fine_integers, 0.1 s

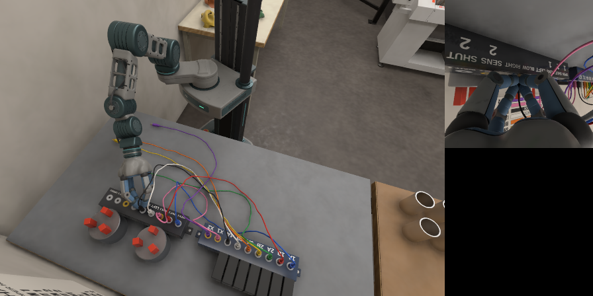R 655 286 72, 48 67 -57, -35 74 57, 7, tips 0 -12 158, 13 0 158, 0 14 158, -14 0 158. Base. Camera 672 662 806, -42 -36 -83, -67 74 2
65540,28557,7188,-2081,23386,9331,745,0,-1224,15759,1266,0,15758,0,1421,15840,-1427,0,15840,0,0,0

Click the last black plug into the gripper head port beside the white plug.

65470,28462,6037,-2206,24857,8099,0,0,-1250,15725,1252,0,15759,0,-1779,13540,1773,0,13640,-10,1,2
